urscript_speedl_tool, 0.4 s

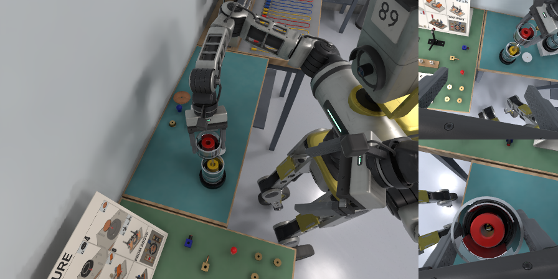R -6 662 402, 6 93 -37, -99 -1 -16, 75. L 181 442 198, -56 80 21, 35 0 94, 110. Base. Camera 867, 0 84 54, 100 1 0

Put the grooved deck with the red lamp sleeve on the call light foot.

speedl(in_tool([0.004, -0.026, 0.038, 0.00, 0.00, 0.00]), a=5) # right
rq_move(108) # right
speedl(in_tool([0.000, 0.000, 0.000, 0.00, 0.00, 0.00]), a=5) # left
rq_move(0) # left
set_base([0.000, 0.000, 0.000])
